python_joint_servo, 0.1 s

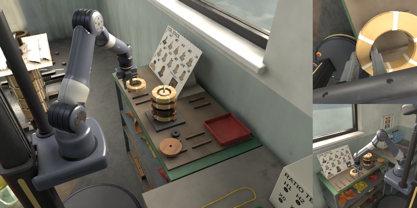R joints -46 46 82 1 52 -44, 394 355 83, -1 0 -100, 100 -1 -1, 24. Torso joints 531. Base. Camera 119 -799 881, 28 73 -62, 92 -39 -4
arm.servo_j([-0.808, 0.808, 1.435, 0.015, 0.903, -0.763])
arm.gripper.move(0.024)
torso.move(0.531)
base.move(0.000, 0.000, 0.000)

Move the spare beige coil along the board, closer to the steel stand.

arm.servo_j([-0.767, 0.762, 1.548, 0.002, 0.829, -0.639])
arm.gripper.move(0.011)
